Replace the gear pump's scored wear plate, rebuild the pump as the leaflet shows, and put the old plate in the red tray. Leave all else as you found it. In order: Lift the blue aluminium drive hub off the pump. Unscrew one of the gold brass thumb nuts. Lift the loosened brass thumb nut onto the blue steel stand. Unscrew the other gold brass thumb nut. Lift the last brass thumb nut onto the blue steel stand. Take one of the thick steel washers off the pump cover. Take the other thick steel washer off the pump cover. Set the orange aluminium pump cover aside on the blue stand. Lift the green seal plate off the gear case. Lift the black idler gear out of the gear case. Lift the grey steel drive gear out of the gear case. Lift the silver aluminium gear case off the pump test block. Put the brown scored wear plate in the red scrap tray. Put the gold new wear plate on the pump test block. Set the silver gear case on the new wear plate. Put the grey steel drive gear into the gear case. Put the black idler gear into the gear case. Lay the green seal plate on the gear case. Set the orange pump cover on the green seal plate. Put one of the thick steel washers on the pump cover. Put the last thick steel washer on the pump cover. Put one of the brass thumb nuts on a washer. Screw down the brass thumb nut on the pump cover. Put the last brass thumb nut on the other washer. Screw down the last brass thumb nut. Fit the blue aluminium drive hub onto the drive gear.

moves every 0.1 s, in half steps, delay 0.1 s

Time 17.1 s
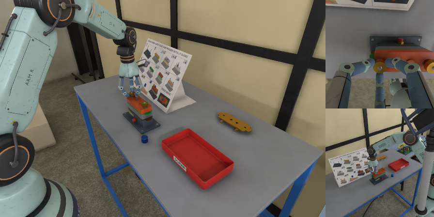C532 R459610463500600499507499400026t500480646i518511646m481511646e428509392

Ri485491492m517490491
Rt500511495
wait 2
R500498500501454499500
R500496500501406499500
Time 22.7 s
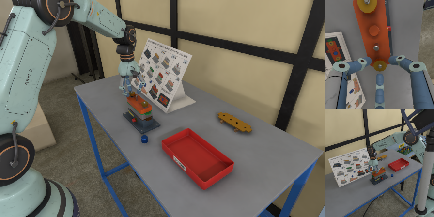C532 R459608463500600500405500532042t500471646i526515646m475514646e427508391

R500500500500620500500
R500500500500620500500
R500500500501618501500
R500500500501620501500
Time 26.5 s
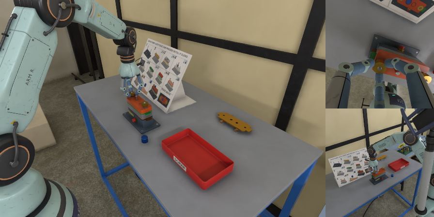C532 R459610463500600499549499413024t500480646i517510646m482510646e428509392

R500496500500380500500
R500496500500380500500
R500496500500380500500
R500496500500380500500
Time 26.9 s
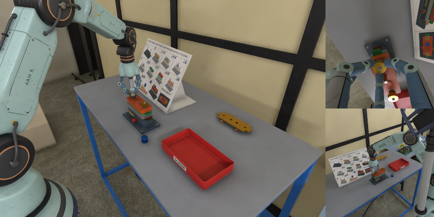C532 R459610463500600499600500495024t500480646i517509645m482510646e427509392

R501496499500380500500
R501496499500380500500
R501496499500380500500
R500496500500380500500
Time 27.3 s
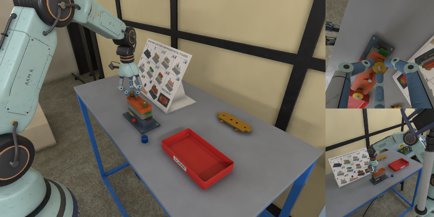C532 R459610463500600500566500575024t500480646i517509645m482510646e427509392

R500496500499380499500
R501496501499380499500
R501496501500380500500
R503496500500380500500
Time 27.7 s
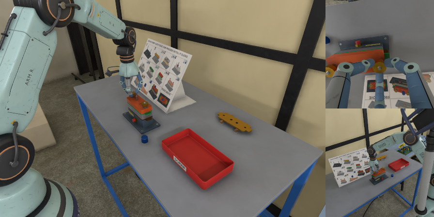C532 R459610463500600499483501599024t500479646i517509645m483509646e427509392

R503496500500378500500
R501496501500380500500
R500496500500380500500
R500496500501380499500
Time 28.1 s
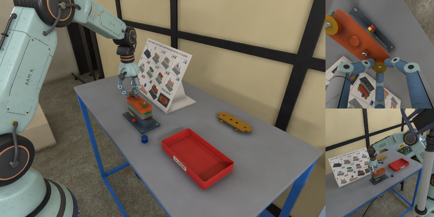C532 R459610463500600499412500548024t500480646i517509646m483510646e428509392

R500496500501380499500
R500496500500380500500
R501496501499380499500
R500496500500380500500m510492494
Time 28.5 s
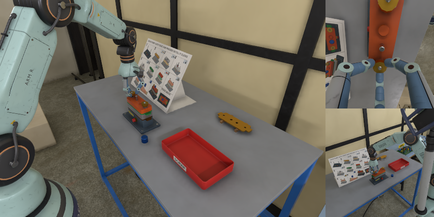C532 R459610463500600499408500461024t500480645i517510646m483510646e428509392

R500496500500388500500t500506497i492495496m508494496
R500496500500428500500t500502499i497498499m503498499
Rt500499500i501500500m500501500
Rt500497500i503501500m498502500
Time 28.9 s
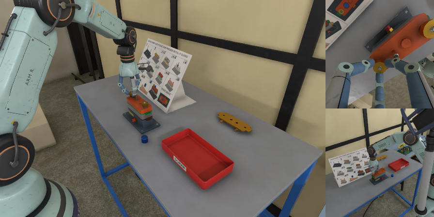C532 R459609463500600499441499419026t500479646i518510646m482510646e428509392

Rt500497500i503501500m498502500
R500500500500500500500
Rt500498500i502501500m498501500
Rt500498500i502502500m498501500
Rt500498501m498501500
Ri502501501m498501500
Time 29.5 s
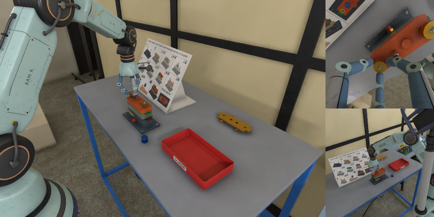C532 R459609463500600500441499419035t500474646i522513646m478513646e428509392

Rt500499501
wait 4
R500502500
hold
hold
Ri500501500
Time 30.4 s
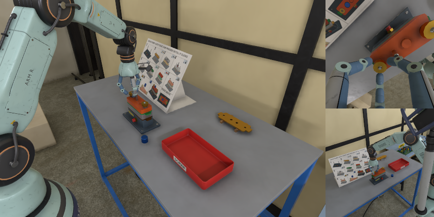C532 R459609463500600499441499419036t500474647i523513647m477513646e428509392

hold
Rt500497500i503502500m498501500
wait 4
Ri502500500
hold
hold
R500498500500550500500
